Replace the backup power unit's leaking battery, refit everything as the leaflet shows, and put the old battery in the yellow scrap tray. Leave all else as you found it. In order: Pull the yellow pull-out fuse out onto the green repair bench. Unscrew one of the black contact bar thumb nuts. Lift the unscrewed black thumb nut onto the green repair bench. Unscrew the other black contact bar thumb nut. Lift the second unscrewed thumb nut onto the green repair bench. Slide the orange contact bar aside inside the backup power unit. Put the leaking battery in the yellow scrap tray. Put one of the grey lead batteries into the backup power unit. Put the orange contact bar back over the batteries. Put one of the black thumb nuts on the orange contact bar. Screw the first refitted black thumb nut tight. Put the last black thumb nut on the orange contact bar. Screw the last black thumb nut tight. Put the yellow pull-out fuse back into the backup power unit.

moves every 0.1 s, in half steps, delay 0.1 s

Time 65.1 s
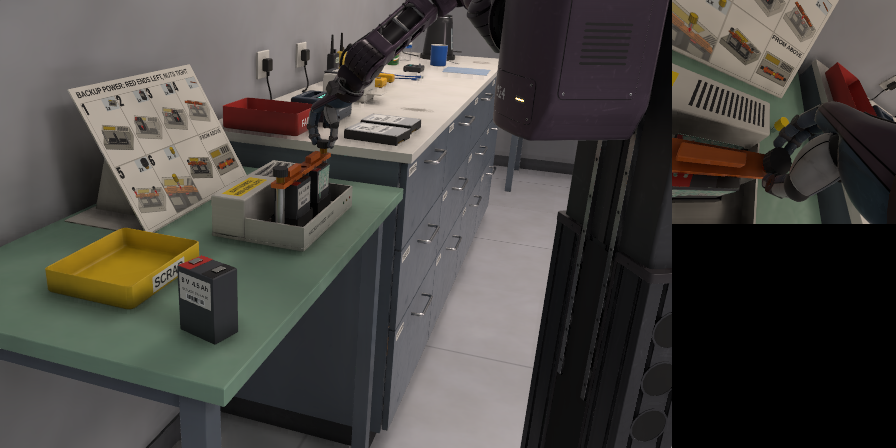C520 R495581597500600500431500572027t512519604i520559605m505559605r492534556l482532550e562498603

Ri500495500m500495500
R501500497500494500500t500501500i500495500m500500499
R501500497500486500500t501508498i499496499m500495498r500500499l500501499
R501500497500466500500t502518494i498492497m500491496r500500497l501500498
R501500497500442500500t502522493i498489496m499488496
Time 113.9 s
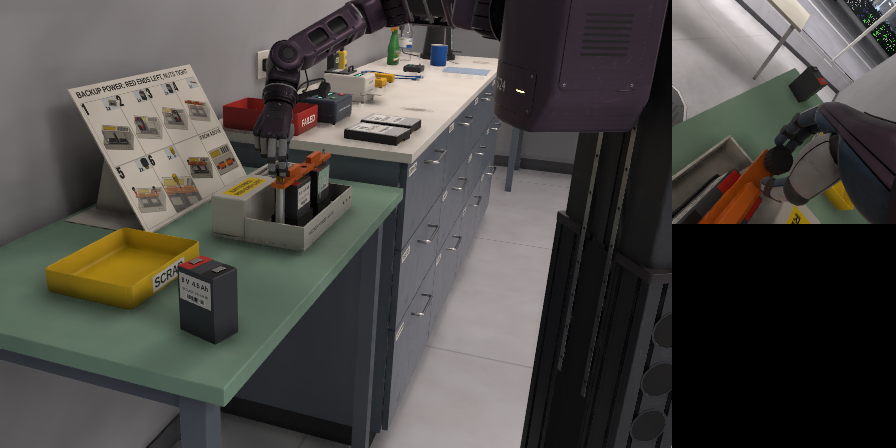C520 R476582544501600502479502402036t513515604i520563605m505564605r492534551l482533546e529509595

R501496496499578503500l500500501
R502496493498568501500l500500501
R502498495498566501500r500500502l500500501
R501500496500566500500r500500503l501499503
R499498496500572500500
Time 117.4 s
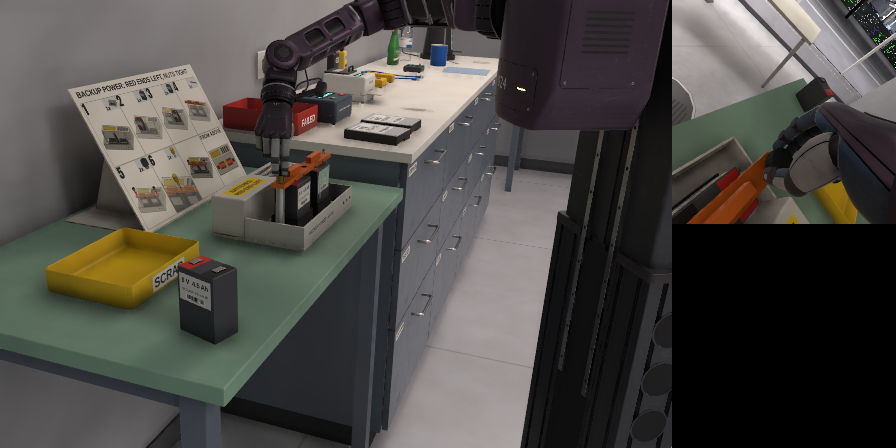C520 R477581544499600500510501401019t514524604i519555605m504557605r492535548l482534544e528510594

R499494496499388498500m501486495r499501499l500501499e421494438
R499492496500402500500e434490445
R501492496500422500500
R501494497502454499500
R501494497502482499500e479474476
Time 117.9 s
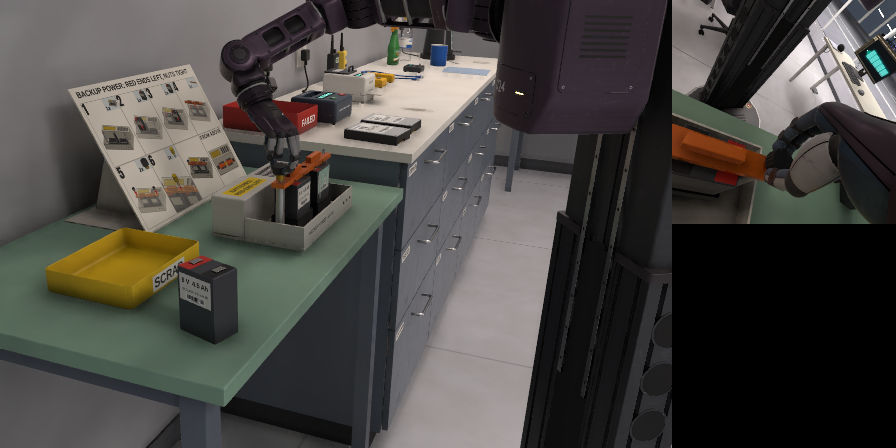C520 R477580544499600499581500442019t513524604i519555605m505557606r491536547l482535543e511509581

R501496497t500523491i499488496
Rt499517494i499491497m500489495
hold
R501494497500508500500t501518494
R503488497500520500500i499492498m499489496
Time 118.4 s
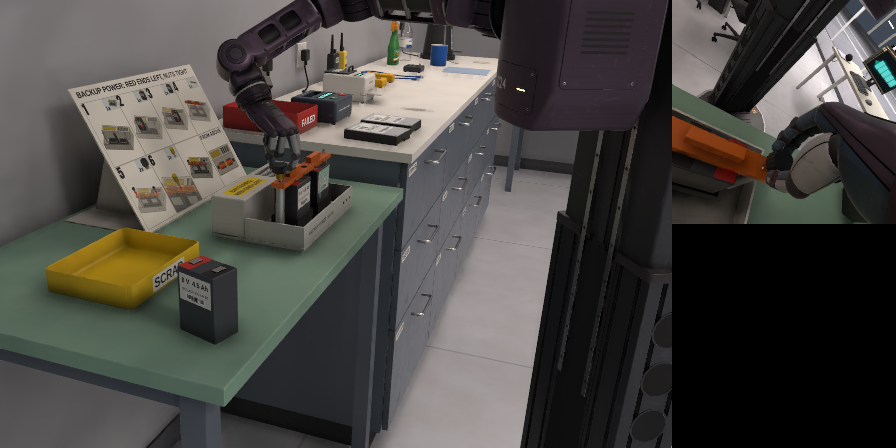C520 R477580544500600500583500445020t511523604i520554605m506557605r491536547l482535543e508505579

R504480499500536500500
R504476499500550500500
R502476493500562500500
R502478487500572500500t503518495
R504486480500578500500t504520494i498491497m500488495e556512544
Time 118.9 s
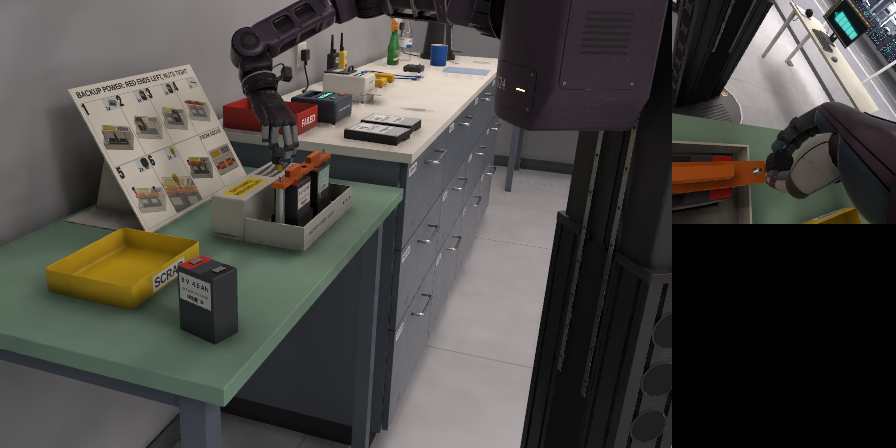C520 R477575543500600500552500415020t511523604i520554605m505557605r491536547l482535543e515504585

R504496475500580500500t504522493i498490497m500487495
R502504474498582501500t504525490i498489496m499486494
R500510475498582501500t503526490i498488496m499485494
R502514476500580500500
R503516478500578500500
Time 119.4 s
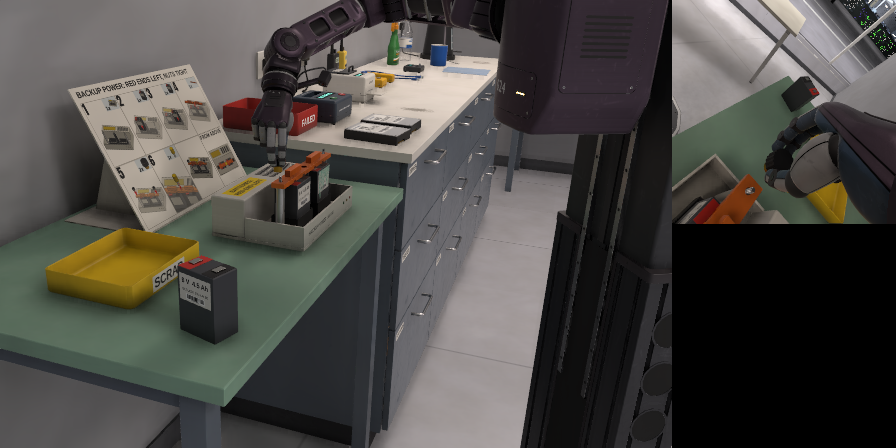C520 R476576538500600500481500402019t512524604i520554605m505557605r491536547l482535543e528507595

R503514478501574502500
R503514478500570500500
R501514478500568500500
R500518477500570500500
R500522475501568502500
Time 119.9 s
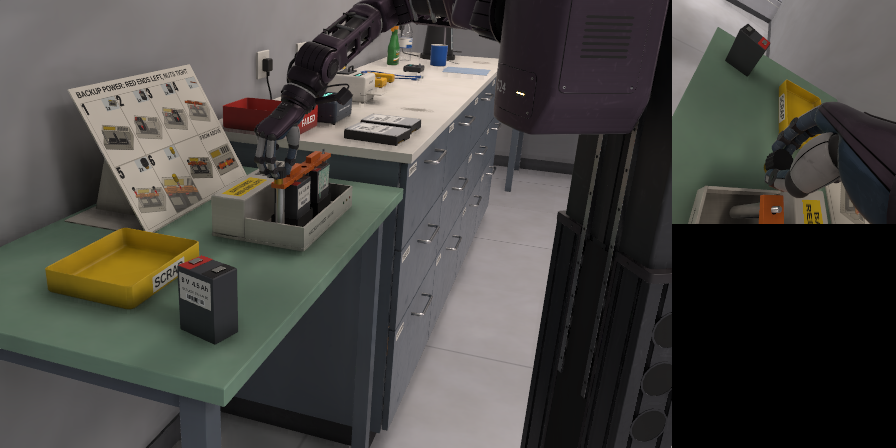C520 R477580533501600501425501434019t512524604i520553605m505557605r491536547l482535543e531508596

R499534466499562503500t504526490e466542476
R500548458499550503500e462568469
R500566458499528503500e460564463
R498576463501510502500
R496578472500502500500
